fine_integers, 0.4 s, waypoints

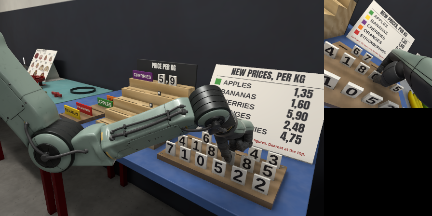R 673 -307 51, 25 5 -97, 95 18 26, 0, tips 19 46 149, 22 68 151, 7 52 89, -13 48 79. Base. Camera 189 -633 369, 56 77 -31, 81 -58 2
67270,-30682,5085,18857,22849,2992,0,1906,4597,14940,2152,6810,15091,749,5241,8949,-1328,4845,7945,0,0,0

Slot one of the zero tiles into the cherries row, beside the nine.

67402,-30419,9492,18858,22849,2991,0,2018,5259,14780,2268,6168,14919,772,5256,8302,-1327,4852,7397,-21,0,0
